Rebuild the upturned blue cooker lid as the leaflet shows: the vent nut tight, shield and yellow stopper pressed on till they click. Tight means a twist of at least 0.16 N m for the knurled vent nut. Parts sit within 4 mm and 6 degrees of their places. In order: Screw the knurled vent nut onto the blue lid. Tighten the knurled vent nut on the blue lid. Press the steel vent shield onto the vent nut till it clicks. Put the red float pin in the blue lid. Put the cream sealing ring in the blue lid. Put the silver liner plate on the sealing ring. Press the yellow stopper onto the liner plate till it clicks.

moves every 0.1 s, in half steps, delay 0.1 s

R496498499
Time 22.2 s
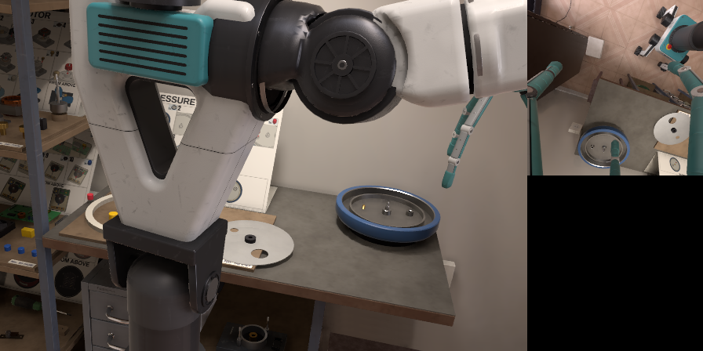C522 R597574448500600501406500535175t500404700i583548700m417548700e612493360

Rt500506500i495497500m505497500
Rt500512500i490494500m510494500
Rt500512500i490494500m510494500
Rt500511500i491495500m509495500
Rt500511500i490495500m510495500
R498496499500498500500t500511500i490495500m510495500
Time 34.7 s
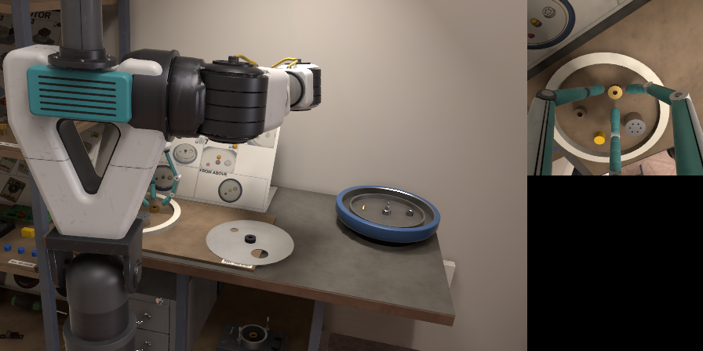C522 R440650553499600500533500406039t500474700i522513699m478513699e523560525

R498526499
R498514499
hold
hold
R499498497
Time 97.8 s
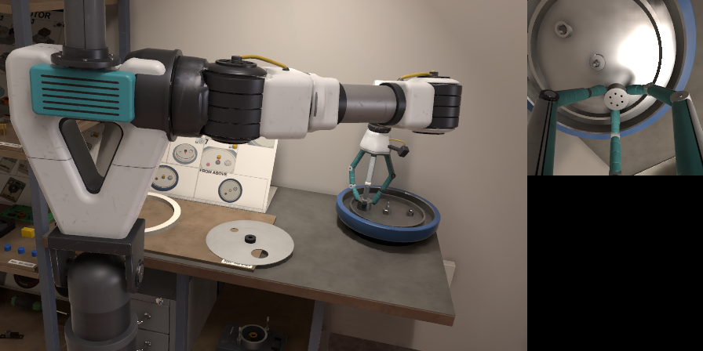C522 R582644563500600501403500475038t500476700i522514699m477514699e578552474

Rt500495500i503501500m498501500
Ri502500500
hold
R497492497
R497472497
R493446497
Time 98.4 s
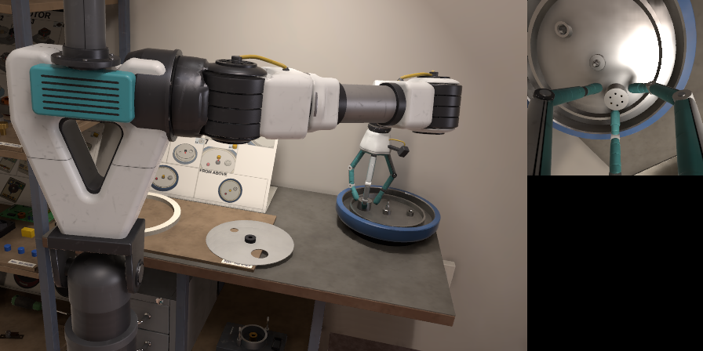C522 R582644563499600501403500475047t500470700i525515699m474515699e578552474

R472422495500498500500
R444412495500496500500
R410434493499494502500
R385464491499492502500
R370488492500492504500e494492515
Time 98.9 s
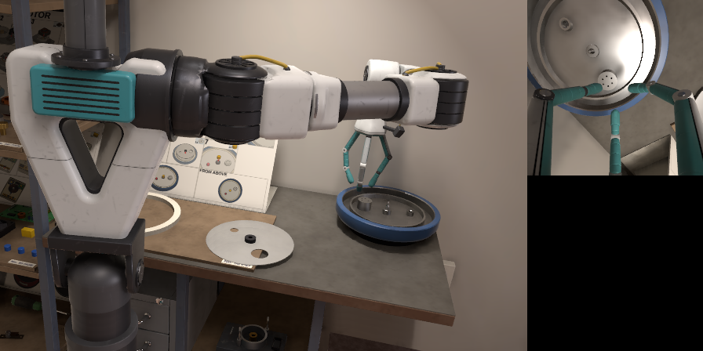C522 R574630563499600502404500474046t500470700i525515699m474515699e579548472

R363498493500492504500
R362500490500492504500
R362504490500492504500
R364506491500492504500
R366506492500492504500
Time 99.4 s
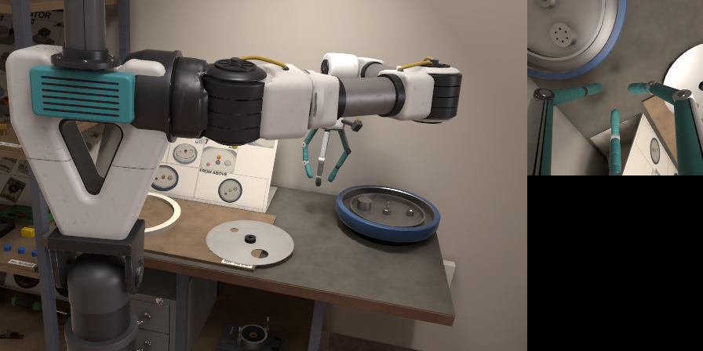C522 R545630562497600502405498468046t500470700i525515699m474515699e577547477

R366504492500492504500
R366500492502492505500
R364502489502492505500e468500550
R364504489500492504500e464498552
R362504490500490504500
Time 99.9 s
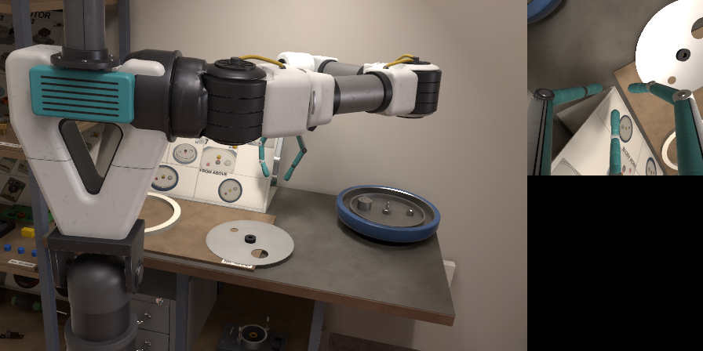C522 R516631561494600503408496462046t500470700i525515699m474515699e571548487

R363502493500490504500
R363500493502492505500
R364502491502492505500
R364502489502492505500
R364504491500492504500e433504560
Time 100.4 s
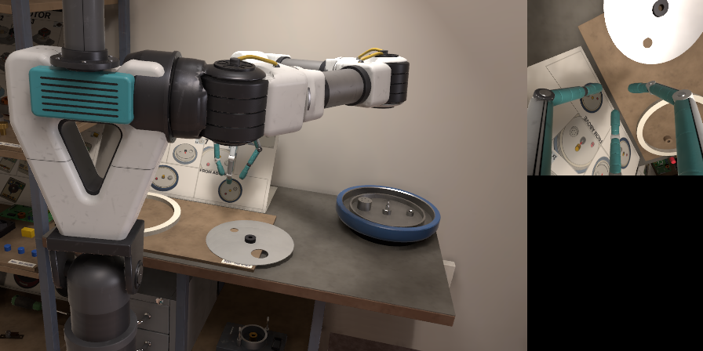C522 R489632560491600503410494457046t500470700i525515699m474515699e560548502

R366502492500492504500e427502559
R364504491502492505500e418502560
R364504491503492503500
R366504492503492503500
R364502491502492505500
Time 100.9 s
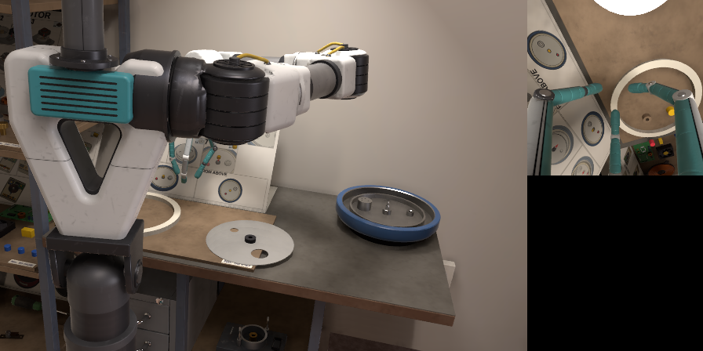C522 R460633559488599503413491451046t500470700i525515699m474515699e542549516

R365504488502492505500
R365508488502492505500
R366512492503492503500
R365520498503494503500
R367528503
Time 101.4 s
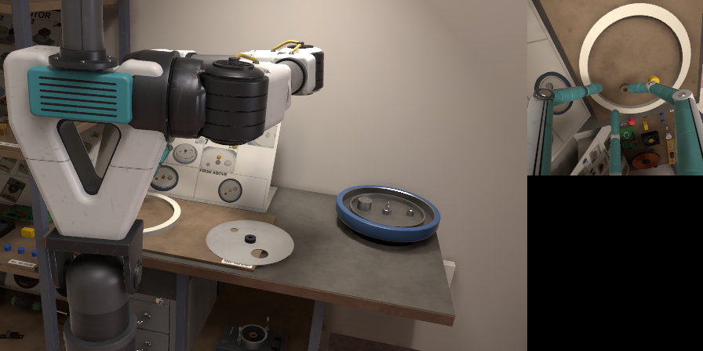C522 R427635558485599504417490445046t500470700i525515699m474515699e520551527

R373538510501498503500
R385542515
R409538513
R436528509
R464514503
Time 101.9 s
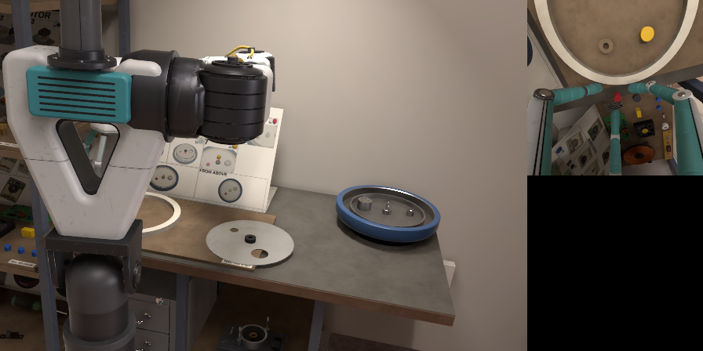C522 R403642561484599503418489444046t500470700i525515699m474515699e496557531

R485506500
R496502499502500501500
hold
R499498497
hold
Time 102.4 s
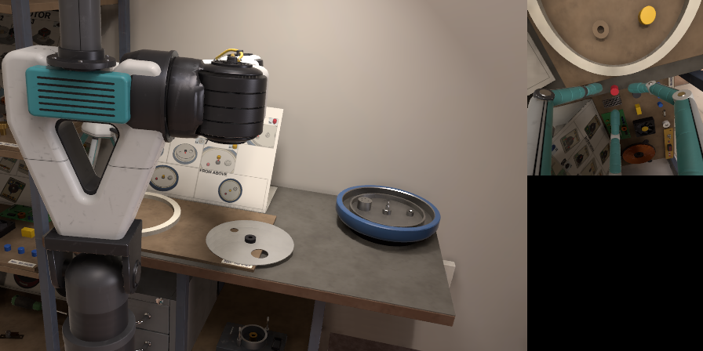C522 R397645562484599504418489444046t500470700i525515699m474515699e492559531

hold
hold
R500498500
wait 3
R489512500t500504500i498498500m502498500
R482524502t500506500i496497500m504497500
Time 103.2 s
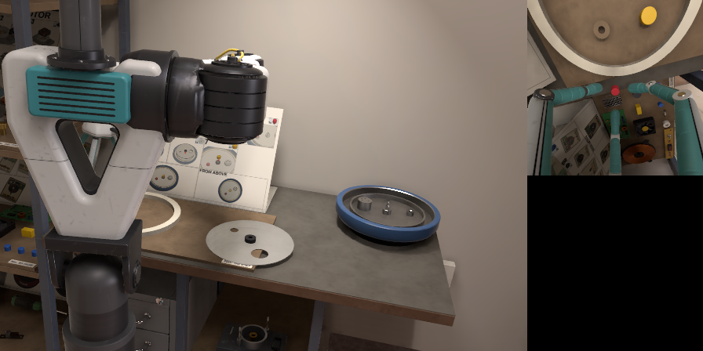C522 R397645562484599504418489443046t500470700i525515699m474515699e492559531

R482536502t500506500
R487540501t500505500i496498500m504498500
R494538500t500502500i499500500m501500500
R496532499t500503499i498498499m503499499
R496518499t500501500i499499500m502499500
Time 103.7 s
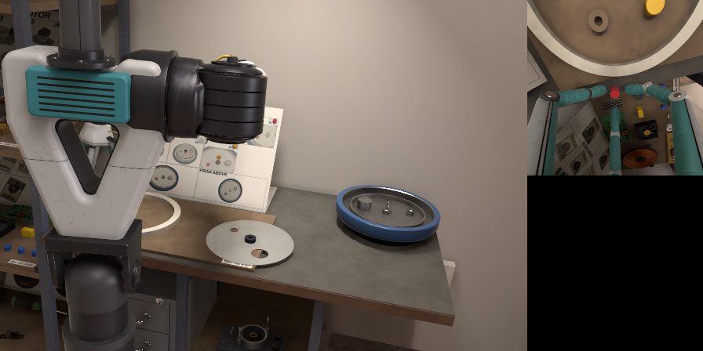C522 R394653563484599504418489443034t500478700i521512699m479512699e488563530

Rt500502500i498499500
Rt500501500m501499500
Rt500499500
hold
Rt500503500i499499500m502499500
Rt500505500i497498500m503498500
Rt500505500
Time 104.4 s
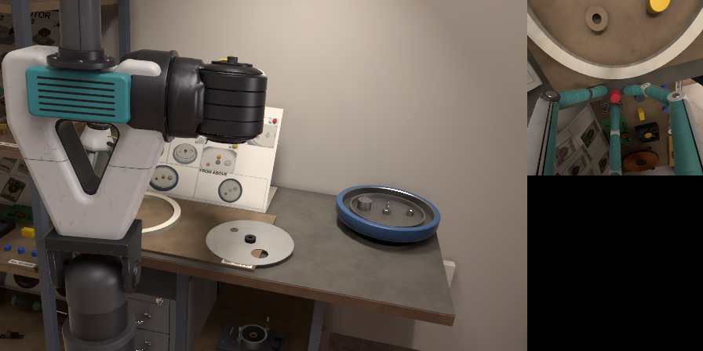C522 R394655563484599504418489443029t500479700i518511699m482510699e488564530

Rt500505500i497498500m503498500
Rt500505500i497498500m503498500
Rt500505500i497498501m503498501
Rt500505500i497498501m503498501
Rt500505500i496498500m504498500
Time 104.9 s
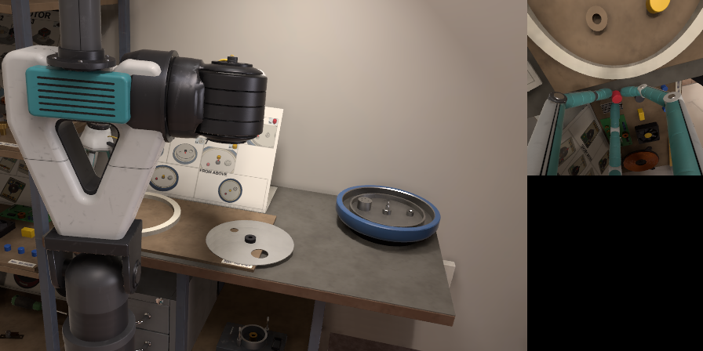C522 R394655563484599504418489443016t500488699i514508699m487507699e488564530

R499498497t500501500i499499500m505497500
R499492497t500502499i496497498m504498498
R501482498t500506497i490494496m508496496
R503468497t500508497i489494496m509496496
R508456497
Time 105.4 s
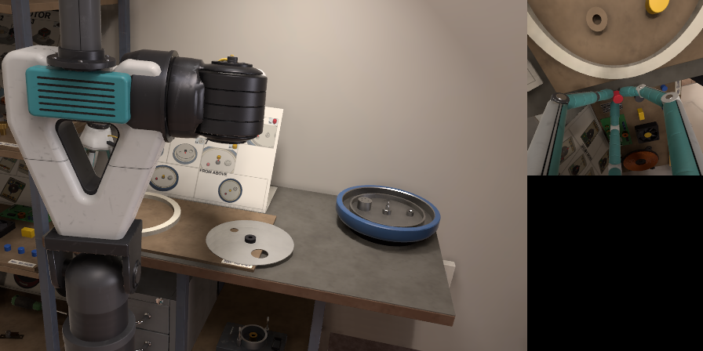C522 R394654563484599504418489443011t500491699i513507700m489506699e488564530

R519448495t500506498
R532444491
R543448489e549462502
R549452489e551466501
R543462489
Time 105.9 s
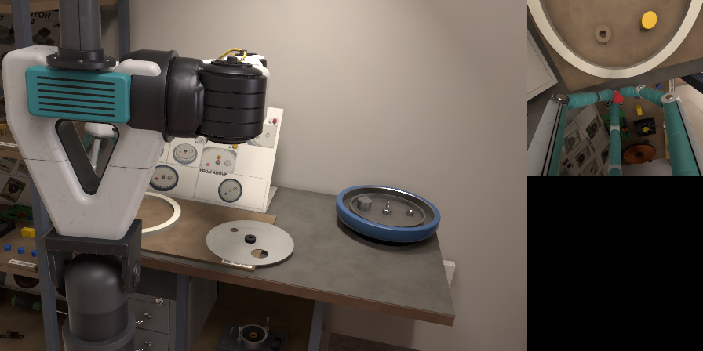C522 R398645562484599504418489444011t500492699i513507700m489506699e495557531

R535472492
R519482495
R508490497
hold
hold
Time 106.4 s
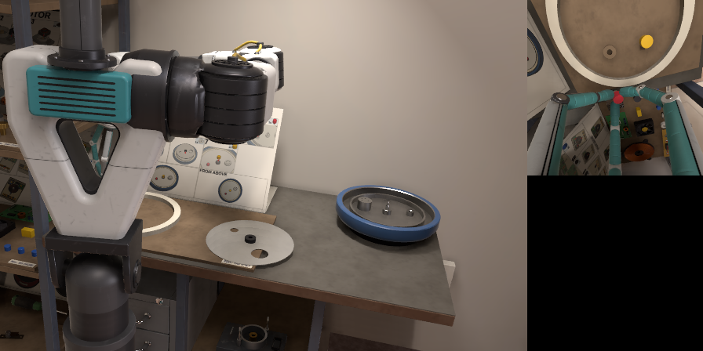C522 R407638560484599504418489443011t500492699i513507700m489506699e502553531

R522496498499504497500
R548494498498508499500
R584490499498516499500
R608486498497520501500
R622484497497522501500
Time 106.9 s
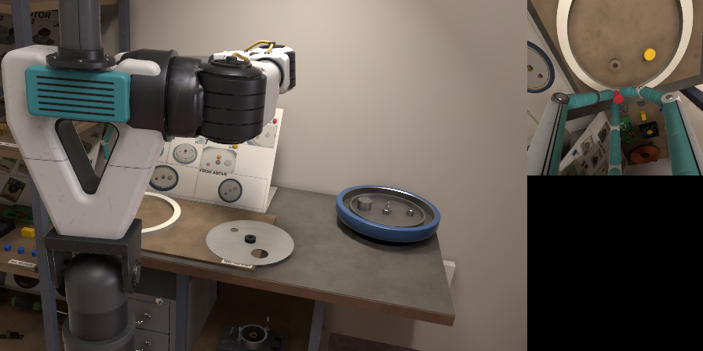C522 R414638560484599504416489447010t500492699i513507700m489506699e509553530

R628484497496522500500
R630486498496524500500i489495496
R630486498494524500500
R630486498496524500500
R630486498496524499500
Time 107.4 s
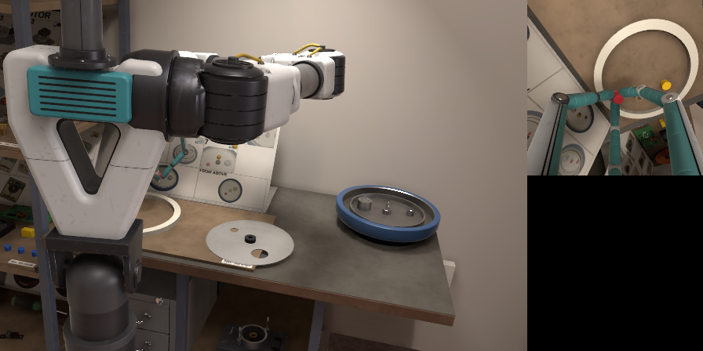C522 R445635560484599505407487465010t500492699i513507700m489506699e534551521

R630486498496524499500e596486437
R628486497496524499500
R628486497496524500500
R628490497496524500500
R630492498496524499500
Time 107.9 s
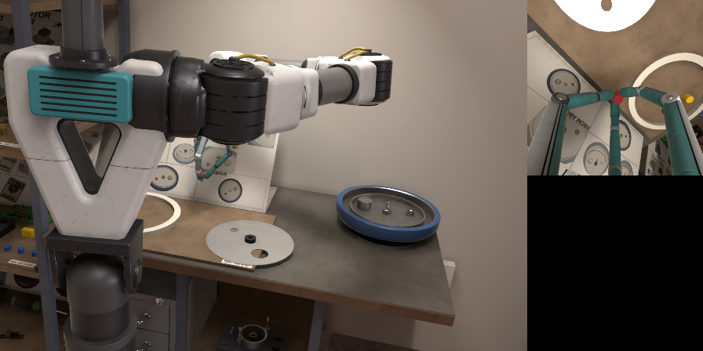C522 R471632559484599505403486481010t500492699i512507700m489506699e555549506

R632492498498524499500
R630494498498524499500
R630496498498524499500
R630498498499524497500e551498426
R632498498499524497500e547496424
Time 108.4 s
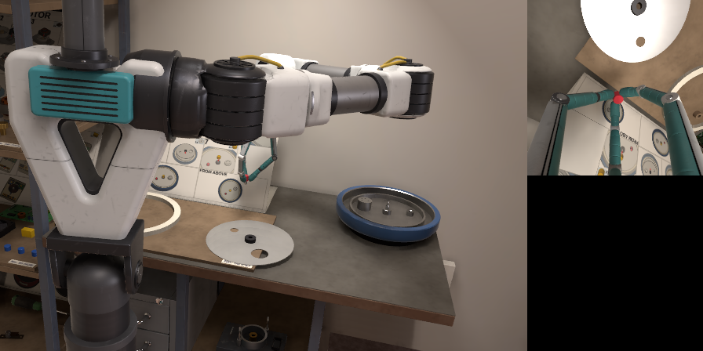C522 R503631559485599506401485501010t500492699i512507700m489506699e570550489

R630496498501524498500e542496426
R630496498501524498500
R630496498501524498500
R630496498500524500500
R630498498500524500500
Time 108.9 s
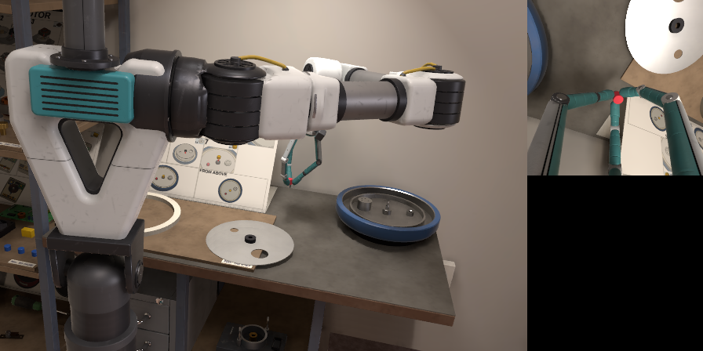C522 R529631558487599508403486517010t500492699i512507700m489506699e579549474

R631498496500524500500
R631498496500524500500
R630496498500524500500
R628496497500524500500
R628496497501524498500m508497498
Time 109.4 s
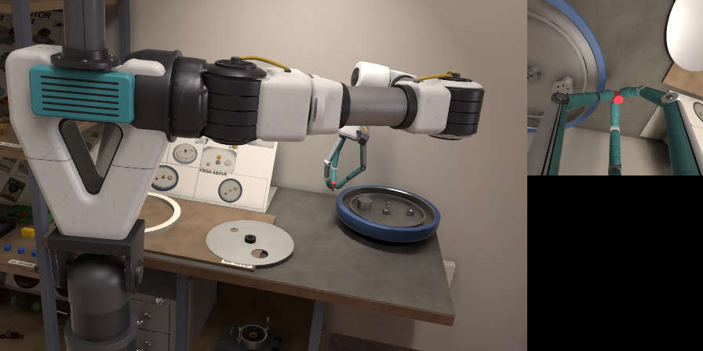C522 R561631558488599511408485536010t500492699i512507700m489506699e583550463

R628498497501524498500
R630498498500524500500e501496496
R630496498500524500500
R630494498502524501500
R624494495502524501500
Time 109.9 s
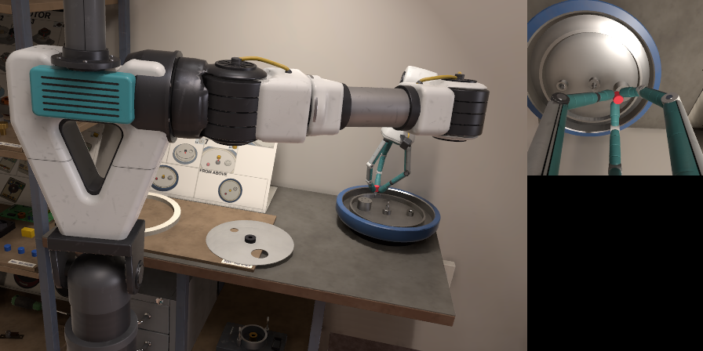C522 R590631557489599512416484552011t500492699i512507699m489506700e583550460

R616496494500522500500
R594494496501518498500
R567494499501514498500
R537496499
R513496499
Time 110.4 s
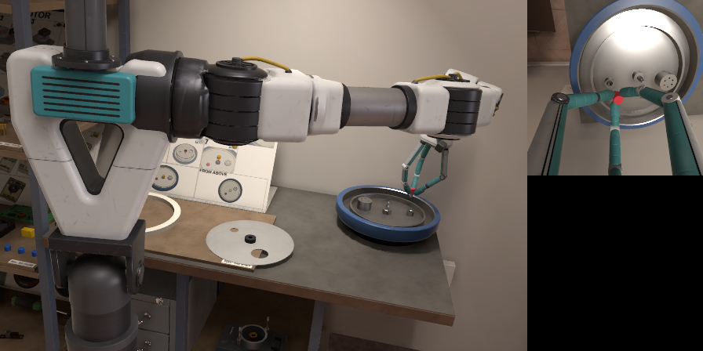C522 R611631557490598514424483563011t500492699i512507699m489506700e582550464

hold
hold
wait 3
R495496496
hold
hold
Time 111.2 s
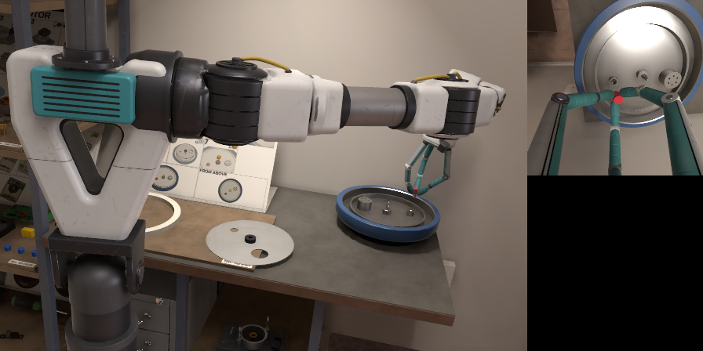C522 R613631557490598514425483564011t500492699i512507699m489506700e582551465

hold
R495518496
R494538493
R494550493t501504499i489495496m509497497
R496546494
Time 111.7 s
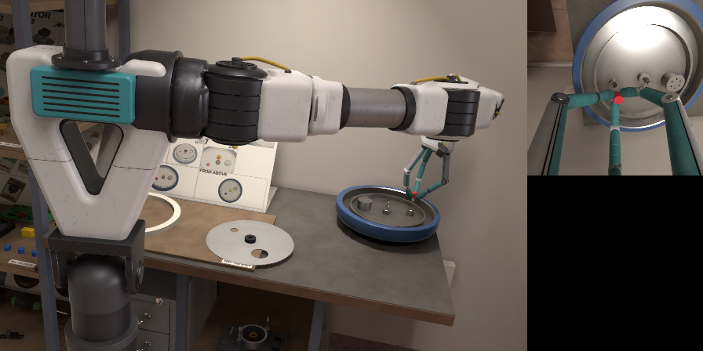C522 R613635557490598514425483564011t500492699i512507699m489506700e582551465

R498536495502500501500
R497526497
R497520497
R497516497
R497510497
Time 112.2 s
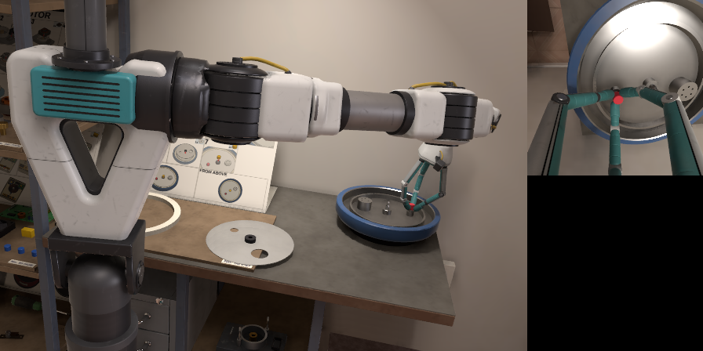C522 R613642556490598515425483564011t500492699i512507699m489506700e582554465

hold
hold
hold
hold
hold
hold
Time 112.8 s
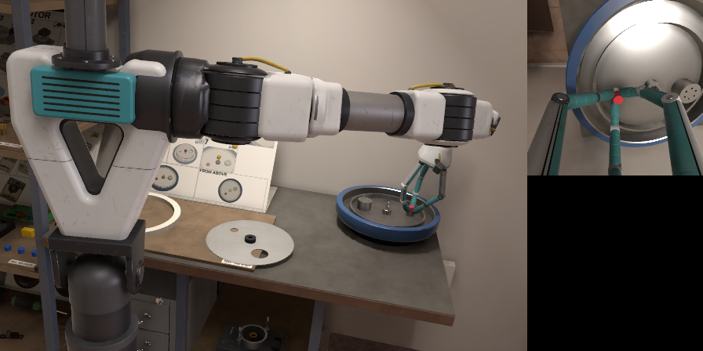C522 R613644556490598515425483564011t500492699i512507699m489506700e582555465

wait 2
Rt500502499i495497498m505499498
Rt500499500i500500501m500500501
Ri501501500m499500500
Rt500498500i501501500m499501500
R497496497t500498500i502501499m499501499
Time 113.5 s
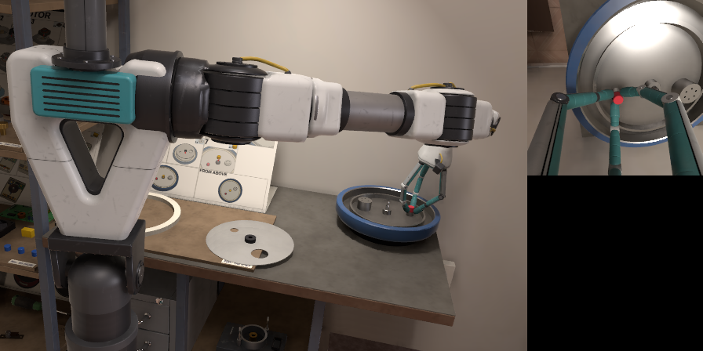C522 R613644556490598515425483564013t500491699i513508700m487507700e582555465

Rt500497500i502501500m498502500
Rt500491500i506503500m494504500
Rt500491500i504502500m496503500
Ri502501500
hold
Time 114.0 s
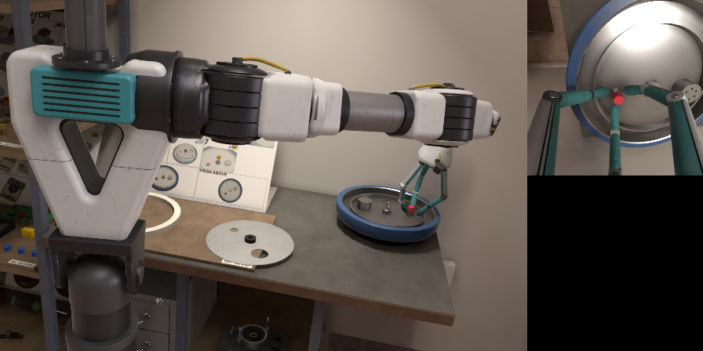C522 R613644556490598515425483564028t500481699i519511700m482511700e582555465

R497484497
R495460496
R483434495
R461412495500496500500
R432418492499492497500
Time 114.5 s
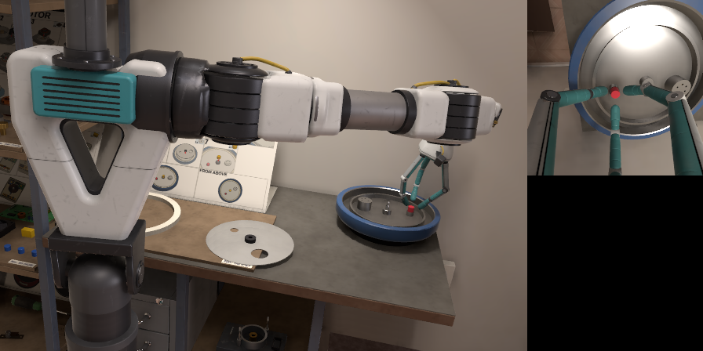C522 R612637556490598515425483564028t500480699i518511700m482511700e582553464

R401444489497486497500
R380474487498484495500
R370492487497482497500
R367500488499482497500
R366502490499482497500e503492499
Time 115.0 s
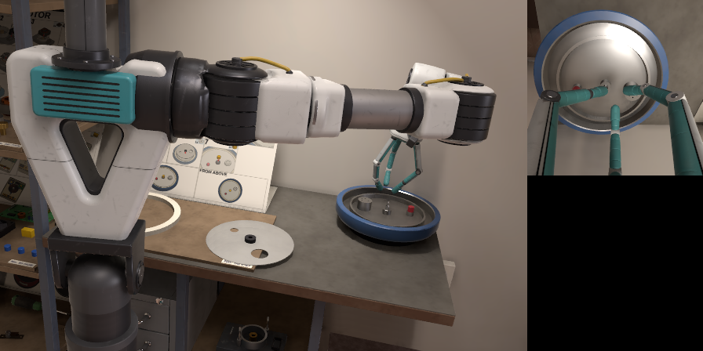C522 R590629554492599513418486555028t500480699i518511700m482511700e584550456

R366500492499482497500e497494507
R364498491499482497500e497496514
R364498489497482497500e495502519
R365500488497482497500e493500528
R365500488497482497500e490496537
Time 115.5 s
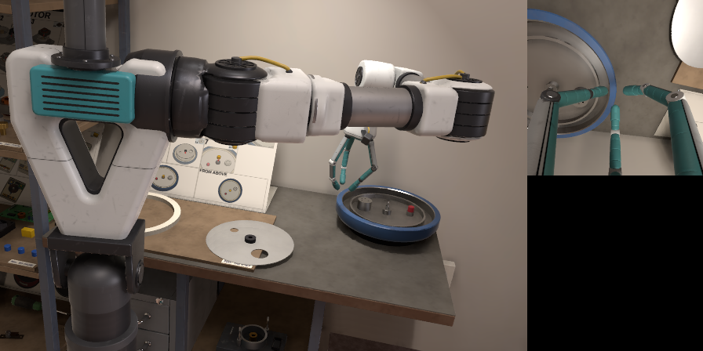C522 R564629553493599512412489545028t500480699i518511700m482511700e584549457

R365502488499482497500
R367502488499482497500
R367502488499482497500
R366500490497482497500
R366500490497482497500
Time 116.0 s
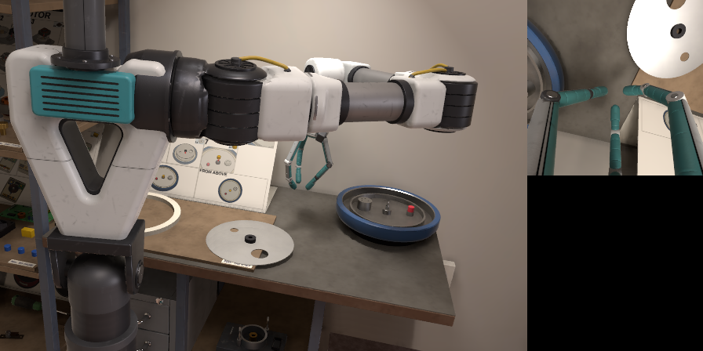C522 R535630552495599510406492533028t500480699i518511700m482511700e581548467

R366500490496482499500
R366502490498482499500e459494576
R367502488499482497500e454494579
R367500488499482497500
R365500488499482497500
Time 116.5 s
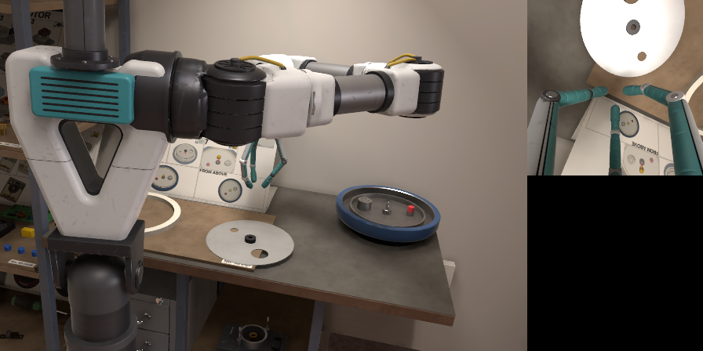C522 R503631550496600507402495519028t500480699i518511700m482511700e573547485

R366502490499482497500
R365504488497482497500
R365502488497482497500
R366502486496482499500e411496579
R365502488498482499500e404498574
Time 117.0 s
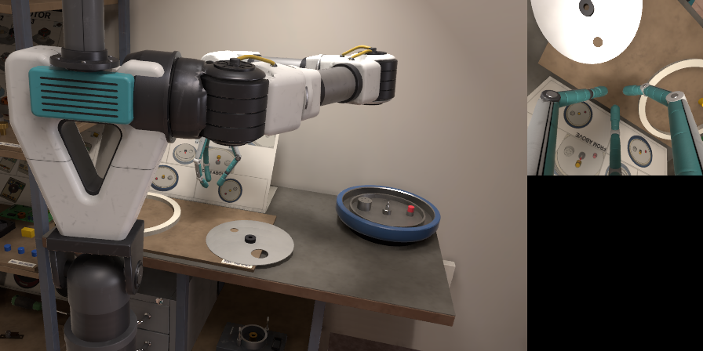C522 R477632549498600505400498507028t500480699i518511700m482511700e557548505

R367502488499482497500
R367502488499482497500
R367504488499482497500
R367506488498484499500
R378520488498484499500
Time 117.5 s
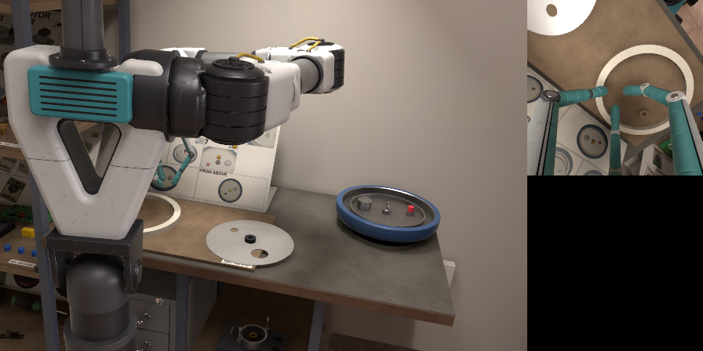C522 R448633547500600503400500493028t500480699i518511700m482511700e533548521

R397544489498486499500
R428560493500490500500
R461560495
R484544496
hold
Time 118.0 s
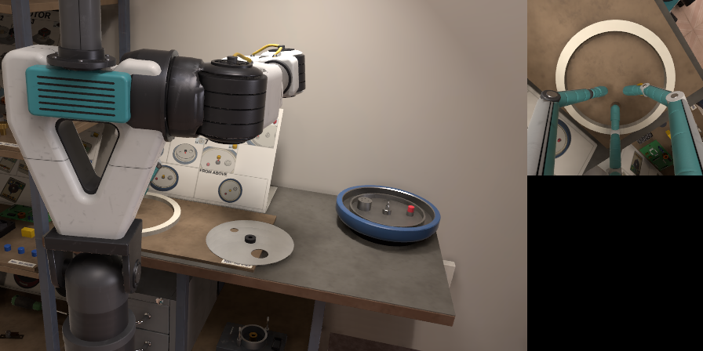C522 R428643546500600501401501484028t500480699i518511700m482511700e514554528

R499508497
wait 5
R498498499
hold
hold
hold
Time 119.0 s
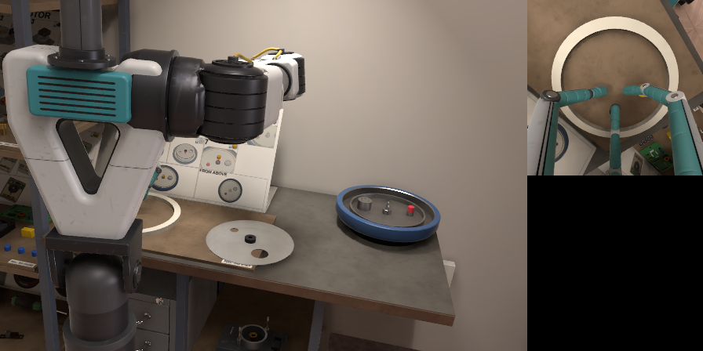C522 R428645546500600502401500484028t500480699i518511700m482511700e514556528

Rt500499501
Rt500484503i513507502m487507502
Rt500450503i543525502m457525502
Rt500425495i570540493m430540493
Rt500426486i574542481m426542481
Rt500445480i549528480m451528480
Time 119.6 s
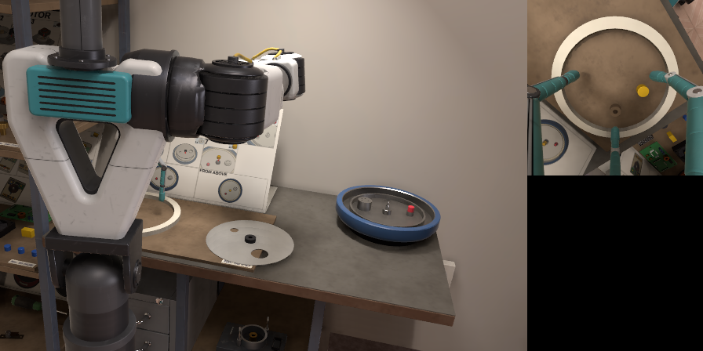C522 R428645546500600502401500484123t500431702i558534702m442534702e514556528

Rt500471486
Ri507504495m493504495
hold
R498500499t500504502i498499501m502499501
R499504497t500510505i492496505m508496505
R499508497t500513508i489494508m511494508
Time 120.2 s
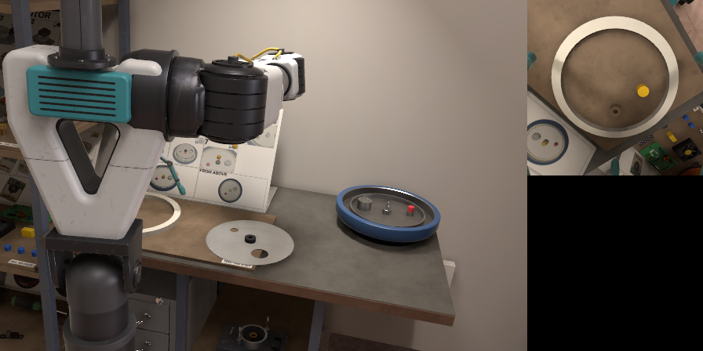C522 R428646546500600502401500484175t500378684i606561683m394561683e514556528

R499510497t500511507i490495507m509495507
R499512497t500510507i491495507m509495507
R499512497t500512508i490494508m510494508
R499512497t500513507i490494508m511493508
R499510497t500514504i489493506m511493506
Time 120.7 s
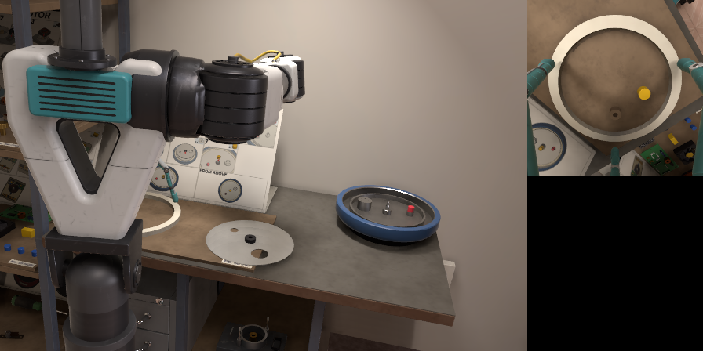C522 R428648546500600502401500484175t500397697i591553695m409553695e514557528

R499512497t500507502i488493503m512493503
R499512497t500504500i495497501m504498501
R499512497t500503500i497498500m504498500e496502500
R499512497t500503501i497498501m503498501
R498514499t500507502i489494503m511494503
